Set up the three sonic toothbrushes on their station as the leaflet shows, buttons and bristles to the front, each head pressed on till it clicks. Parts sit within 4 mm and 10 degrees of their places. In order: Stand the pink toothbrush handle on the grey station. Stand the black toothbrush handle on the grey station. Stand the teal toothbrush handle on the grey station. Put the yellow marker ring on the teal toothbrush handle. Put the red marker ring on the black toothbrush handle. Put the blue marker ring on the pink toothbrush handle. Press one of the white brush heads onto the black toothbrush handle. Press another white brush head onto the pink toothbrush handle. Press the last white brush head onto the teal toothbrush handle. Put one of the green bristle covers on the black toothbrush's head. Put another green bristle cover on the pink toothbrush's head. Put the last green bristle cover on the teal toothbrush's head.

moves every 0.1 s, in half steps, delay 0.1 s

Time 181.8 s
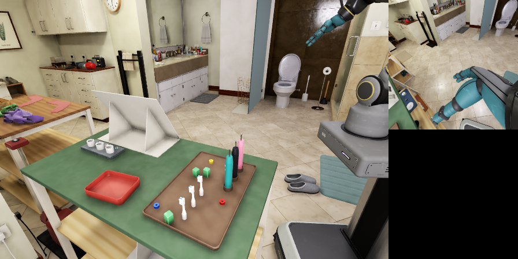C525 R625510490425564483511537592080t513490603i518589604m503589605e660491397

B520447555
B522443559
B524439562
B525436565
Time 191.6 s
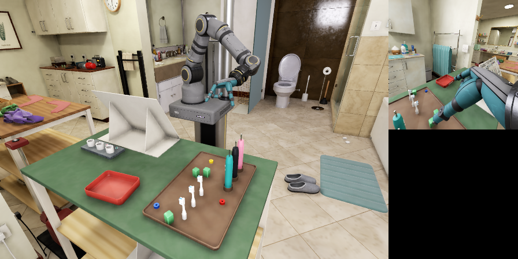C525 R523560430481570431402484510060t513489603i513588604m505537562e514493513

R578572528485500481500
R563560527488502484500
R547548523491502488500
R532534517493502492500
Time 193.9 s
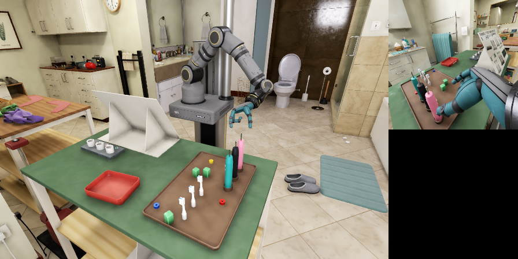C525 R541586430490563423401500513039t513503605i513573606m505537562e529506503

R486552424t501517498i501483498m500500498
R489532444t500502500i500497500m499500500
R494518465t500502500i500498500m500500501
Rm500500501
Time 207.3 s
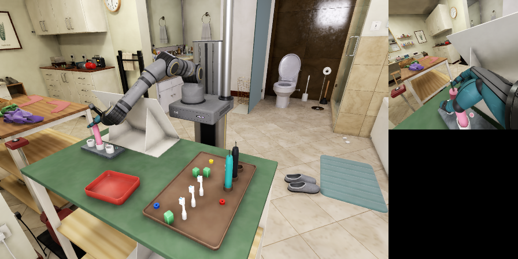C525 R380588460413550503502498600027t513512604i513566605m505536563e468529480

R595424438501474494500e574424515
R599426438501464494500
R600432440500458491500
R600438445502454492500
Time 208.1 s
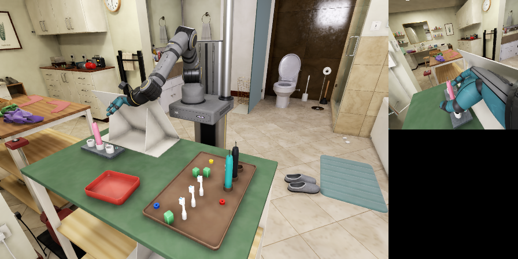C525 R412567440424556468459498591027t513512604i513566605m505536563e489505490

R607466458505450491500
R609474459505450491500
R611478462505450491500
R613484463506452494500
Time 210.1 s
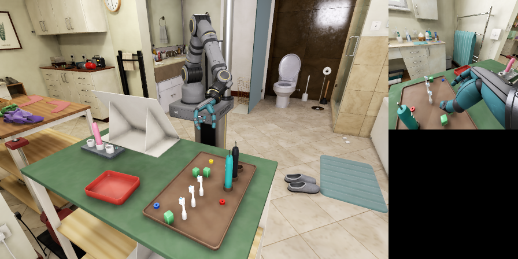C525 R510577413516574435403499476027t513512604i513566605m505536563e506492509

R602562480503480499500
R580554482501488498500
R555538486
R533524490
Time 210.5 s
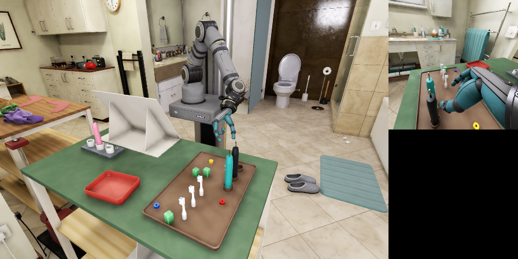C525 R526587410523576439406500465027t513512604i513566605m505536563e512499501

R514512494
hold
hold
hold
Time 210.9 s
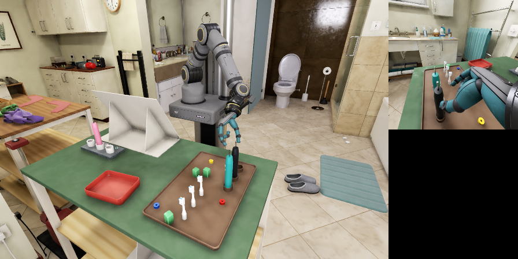C525 R530589409523575439407500464027t513512604i513566605m505536563e515501498

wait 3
R496498500
hold
hold
R498506495
R502514488
R508530473
R510542465
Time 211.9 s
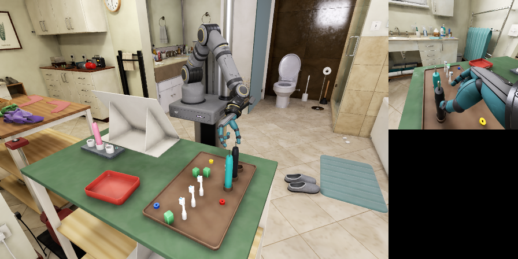C525 R530590408523575439407500464027t513512604i513566605m505536563e515502498

R509538466
R506528476
hold
hold
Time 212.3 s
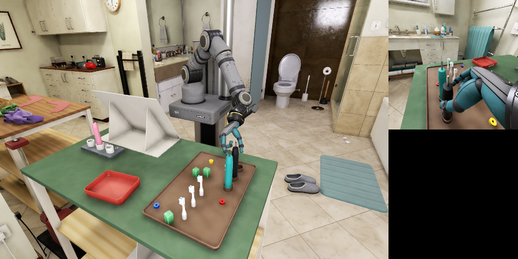C525 R531596402523575439407500464027t513512604i513566605m505536563e517508493

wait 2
R498498499t500505500i500496500
R501498498
Rt500505500i500496500
Rt500504500i500496500
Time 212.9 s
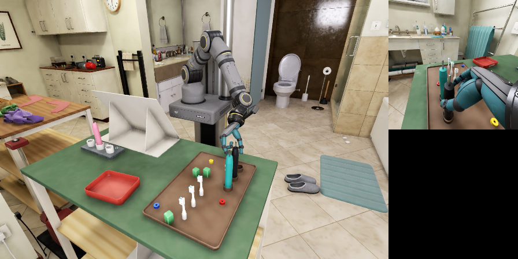C525 R532597402523575439407500464022t513515604i513563605m505536563e517509492

Rt500504500i500496500
Rt500504500
Rt500504500i500496500
Rt500504500
Rt500504500i500496500
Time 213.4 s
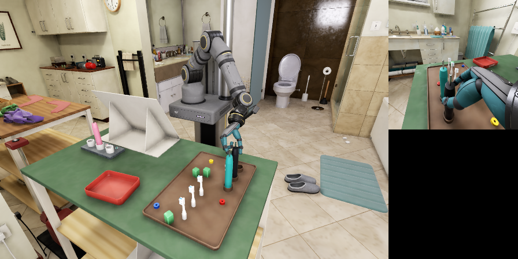C525 R532597402523575439407500464014t513521605i513558605m505536563e518509492

Rt500501500i499500500
Rt500507498i500494498m500500498
Rt501513496i502487496m500500497
Rt501517495i502483495
Rm500500497
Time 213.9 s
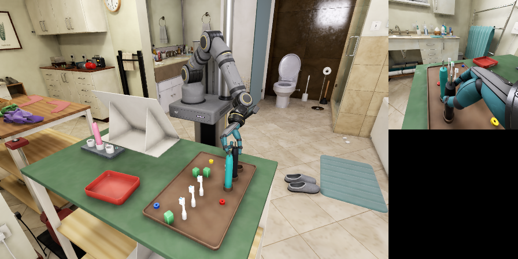C525 R532597402523575439407500464011t513523604i513557605m505536561e518509492

R497490501i502484495m500500497
R497482501
R497466501t502516495m500500497
R497454501
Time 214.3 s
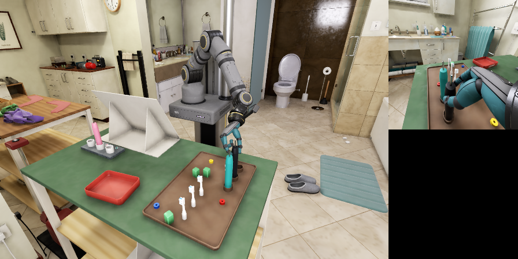C525 R532596402523575439407500464011t513523604i512556605m505536558e517508492

R497458501
R498468499m500500498
hold
hold
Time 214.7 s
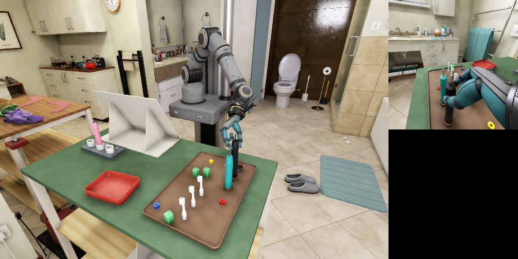C525 R532589402523575439407500464010t513523604i513556605m505536555e515505494

Rm500501498
hold
hold
R491492504
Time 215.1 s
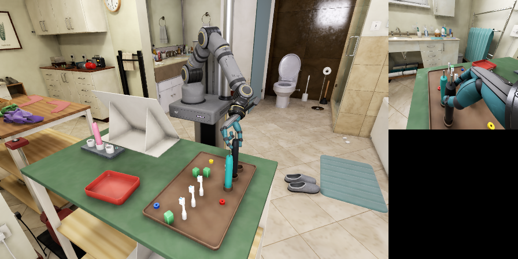C525 R532589402523575439407500464011t513523604i513556605m505537553e515505495

R481484510
R454472514500502500500
R425462517500504500500
R396456516500510500500
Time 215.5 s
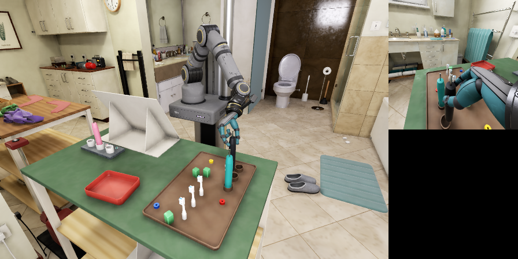C525 R528586403523575438406500465011t513523604i513556605m505537553e514503496

R378454516500514500500e461460538
R367456515500520500500
R363458515500526500500
R361462514500534500500
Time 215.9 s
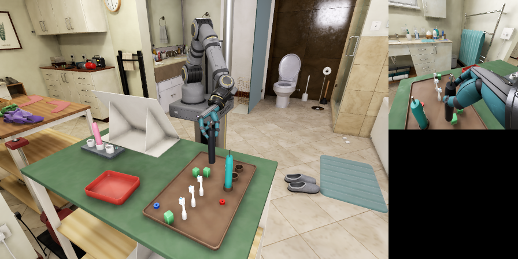C525 R508579406518575437404500472011t513523604i513556605m505537553e507496502

R361466514500538500500
R362468516500540500500
R362470516500542500500
R361472518500542500500
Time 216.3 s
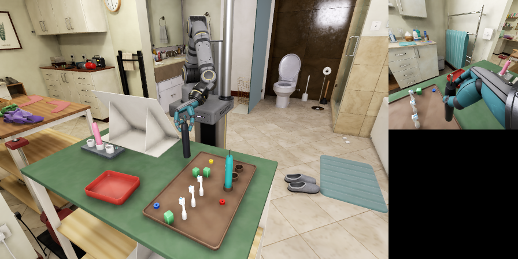C525 R486574408505575434400500493011t513523604i513556605m505537553e502494505

R363476519500542500500
R361478523499542502500
R361480525497542501500
R360482527499544502500
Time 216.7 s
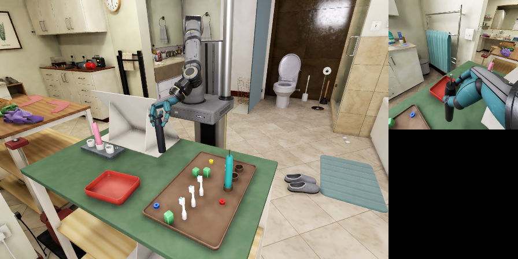C525 R463570411489575435401500517011t513523604i513556605m505537553e497493505

R362484528500544500500
R363486531500544500500
R364486533500544500500e477516476
R364490538500544500500
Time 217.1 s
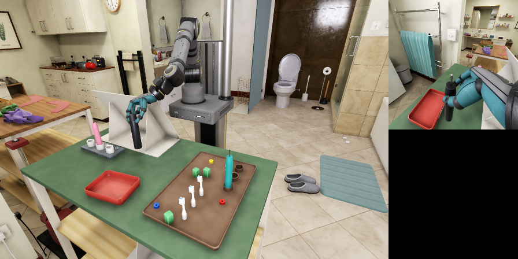C525 R440567416473575439408500540011t513523604i513556605m505537553e493495502

R365490541500544500500
R365494543500544500500
R367498549500544500500
R370502552500544500500
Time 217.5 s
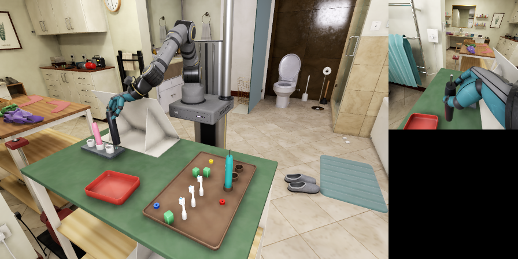C525 R417566423459575448421500562011t513523604i513556605m505537553e488498498

R371504558500544500500
R373508563500544500500
R377512568500544500500
R382516575502544501500e445548475
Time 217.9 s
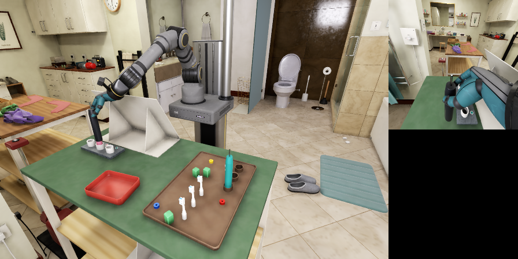C525 R396567432448575460439500580011t513523604i513556605m505537553e479504493

R388522581500542500500e444548481
R395528589500538500500t501515495e445544488
R405534596500534500500
R416540605500528500500
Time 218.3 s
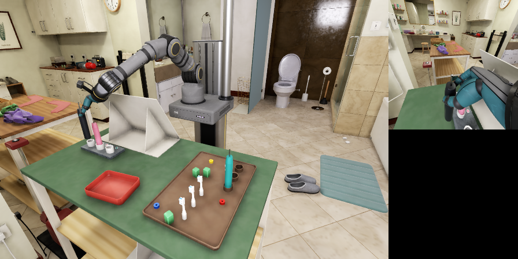C525 R379570444441575472457500590011t513523604i513556605m505537553e470512489

R430546608500524500500
R450548600500516500500
R468546585500510500500
R483538561
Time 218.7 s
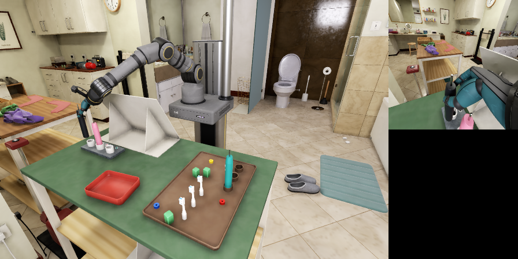C525 R366579463437576481472500596011t512523604i513556605m505537553e463515491

R493530542
R498520524
R500514513
hold
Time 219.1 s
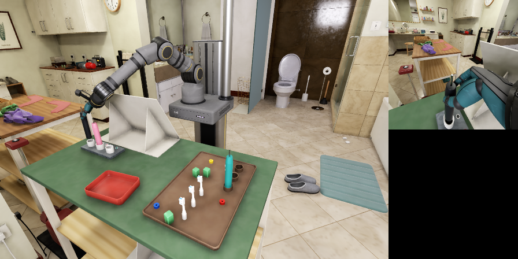C525 R365583470437576482473500596011t512523604i513556605m505537553e462514492

hold
hold
hold
hold
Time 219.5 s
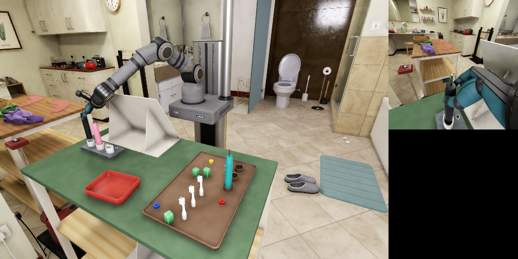C525 R365584471437576482473500596011t512523604i513556605m505537553e461515492

hold
R503498499
hold
hold
hold
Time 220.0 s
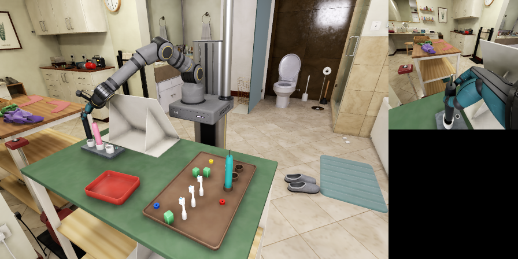C525 R365584470437576482473500596011t512523604i513556605m505537553e462514492

hold
R501502498
R501506498500496500500
R501510498
R501512498
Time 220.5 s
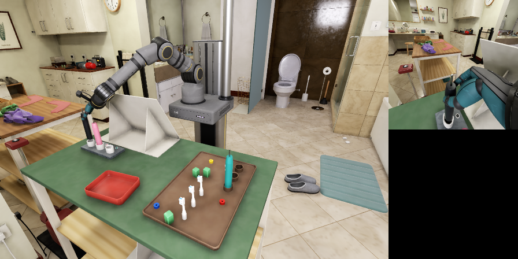C525 R365585470437576482472500596011t512523604i513556605m505537553e462515492

R500512500
R500514500
R498518499
R498522499
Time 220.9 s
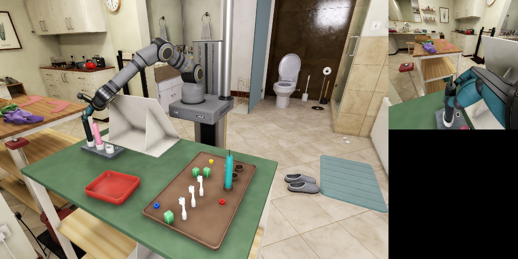C525 R365587470437576481471500596011t512523604i513556605m505537553e462515491

R498524499
R498524499e499518488
R498522499
R498520499
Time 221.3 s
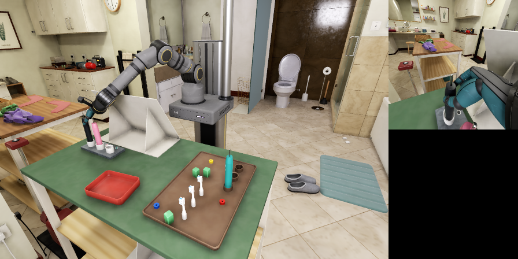C525 R365591470437576481471500596011t512523604i513556605m505537553e461518490

R497514501
R499510502
hold
hold
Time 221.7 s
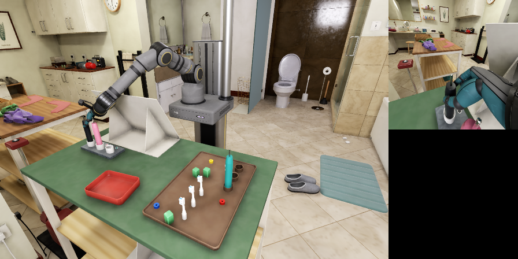C525 R365594470437576481471500596011t512523604i513556605m505537553e461520489

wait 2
Rt501508498i501492498
Rt499500500i500499500
Rt500499500i500501500
Rt500499500i500502500
R500502500t500499500i500502500
Rt500498500i500503500
Rt500490500i500508500m500499503
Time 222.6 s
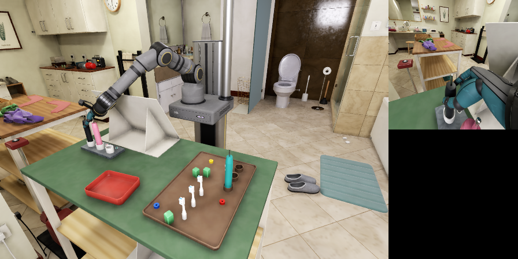C525 R365594470437576481471500596014t512521604i512559605m505537553e461520489

Rt500491500m500500505
Rm500500506
Rm500500505
Rt501499500m500500504
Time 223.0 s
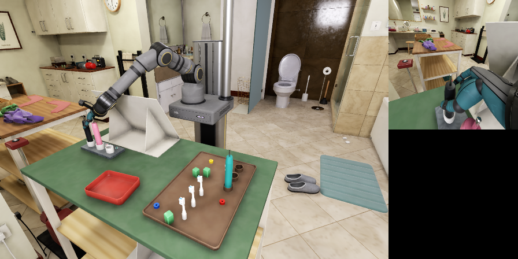C525 R365594470437576481471500596026t512513604i512566605m505537558e461520489

Rm500500503
R500494500
R503484499
R505460496m500500501
R505428491
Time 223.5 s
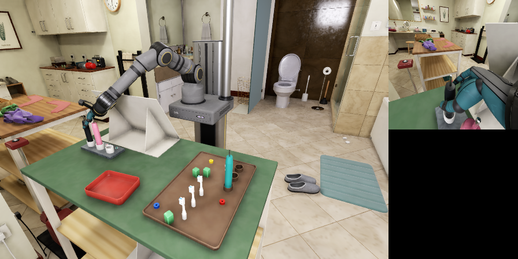C525 R365593470437576481471500596027t513512604i512567605m505537562e461519489

R509398484
R514376478500498500500
R530370469500494500500
R549374460500490500500
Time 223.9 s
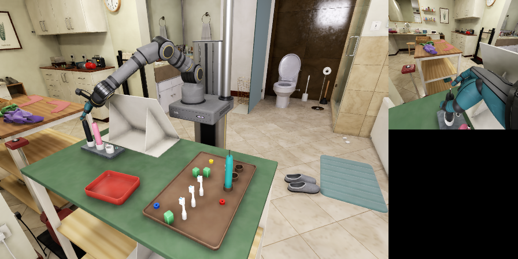C525 R366579468437576481471500596027t513512604i512567605m505537562e463513493

R570388454500484500500e558440527
R588406450500480500500
R606426446499476502500
R618446445499474502500
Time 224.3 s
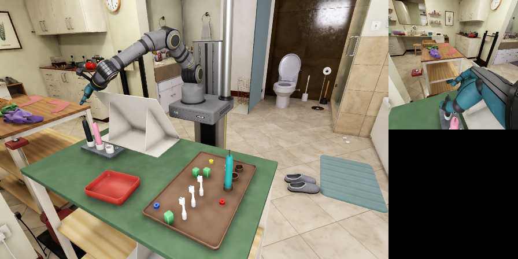C525 R376560460439575476463500593027t513512604i512567605m505537562e472503498

R625462445499472502500
R630476445499472502500
R630488448499470502500
R632498449499470502500
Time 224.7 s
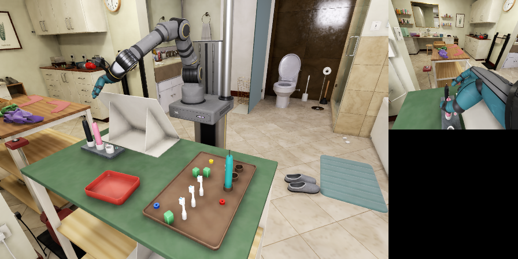C525 R396553451442574466450500586027t513512604i512567605m505537562e482494505

R632506449500470500500
R634512450500468500500
R633516451499468502500
R632520453499468502500
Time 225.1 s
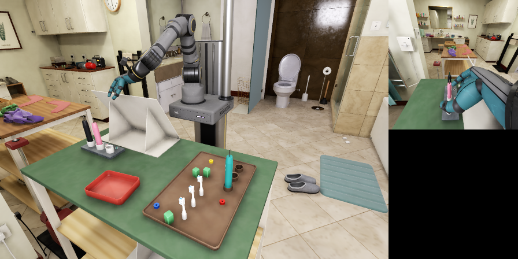C525 R419553442448574456435500576027t513512604i512567605m505537562e489490511

R631524455497468501500
R631528455497466501500
R631532455497464501500
R631534455496464503500
